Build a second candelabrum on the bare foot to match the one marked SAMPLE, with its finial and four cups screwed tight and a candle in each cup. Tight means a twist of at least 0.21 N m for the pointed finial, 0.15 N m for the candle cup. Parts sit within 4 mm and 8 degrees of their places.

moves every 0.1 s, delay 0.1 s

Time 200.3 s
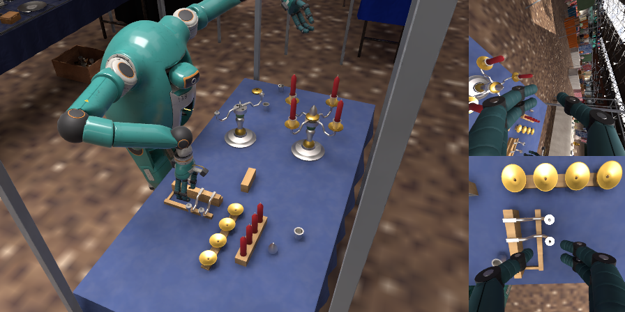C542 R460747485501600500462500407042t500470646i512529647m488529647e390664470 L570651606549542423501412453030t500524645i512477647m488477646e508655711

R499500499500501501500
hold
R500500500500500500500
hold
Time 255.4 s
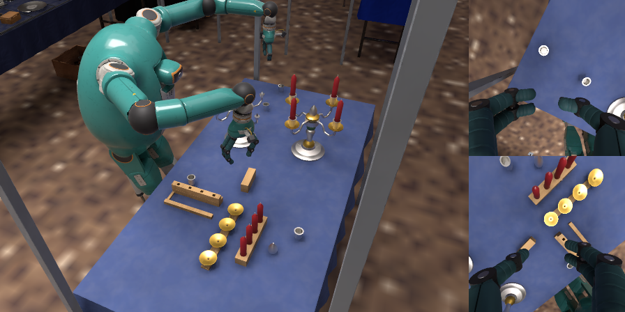C542 R504719500494600495411492454055t500463645i512536647m488535646e439659473 L540729692500600500507499400030t500524629i512477630m488477630e469673715

hold
hold
B501499500
B505495497
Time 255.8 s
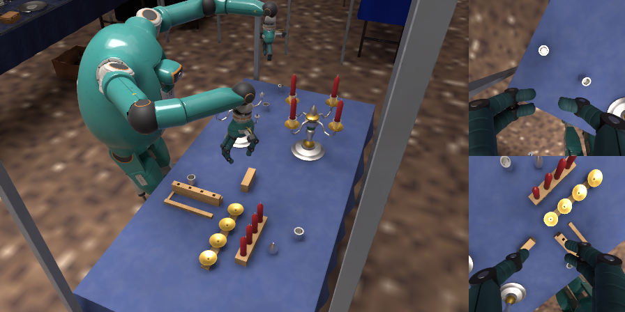C542 R504719500494600495411492454055t500463645i512536647m488535646e439659473 L540729692500600499507499400030t500524629i512477630m488477630e469673715

B513487493
B521479489
R503503497 B526473486
B526473485
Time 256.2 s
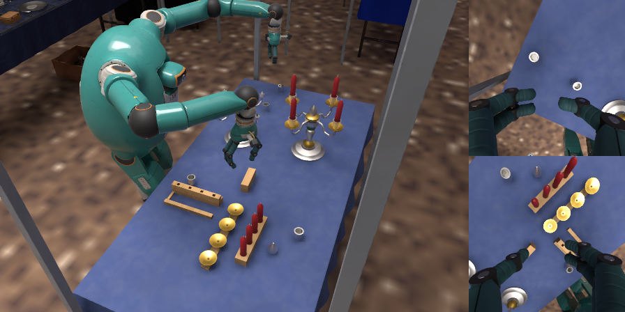C542 R507719491494600495410492457055t500463645i512536647m488535646e441659467 L548729682501600499504499400030t500524629i512477630m488477630e475673708

B523476487
B517483491
B508492496
hold
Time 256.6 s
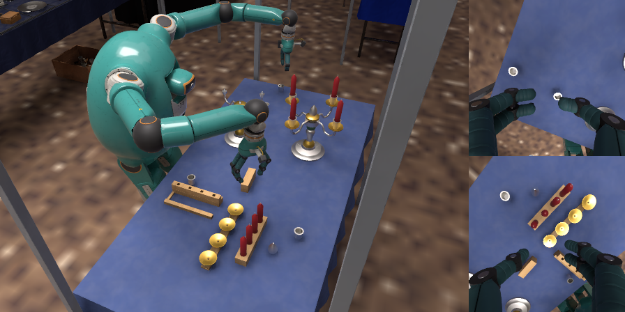C542 R512719477493600495409492460055t500463645i512536647m488535646e445659454 L559728666500600500501500400030t500524629i512477630m488477630e489673694

hold
hold
hold
hold
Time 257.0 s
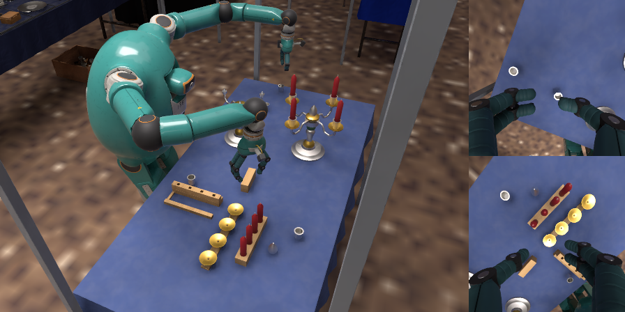C542 R511719478494600495409492460055t500463645i512536647m488535646e445659454 L559728667501600499501499400030t500524629i512477630m488477630e489673694

hold
hold
R503508494500497500500
R509517486501494499500
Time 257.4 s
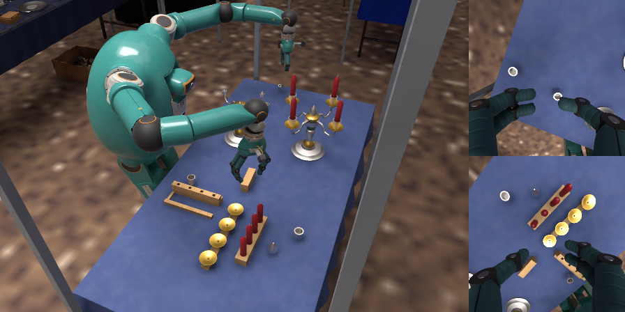C542 R512719477494600495409492459055t500463645i512536647m488535646e446659454 L559729666500600499501499400030t500524629i512477630m488477630e489673694

R514526477502491499500
R517530471501488499500
R519534466501487498500
R520535464502487498500
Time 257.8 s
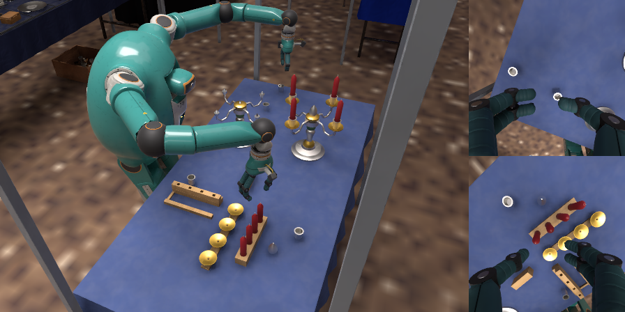C542 R518731467495600496416494446055t500463645i512536647m488535646e448664454 L559729666500600499501499400030t500524629i512477630m488477630e489673694

R519537466502486498500
R518537470501487498500
R514535476500489498500
R511531482500490498500
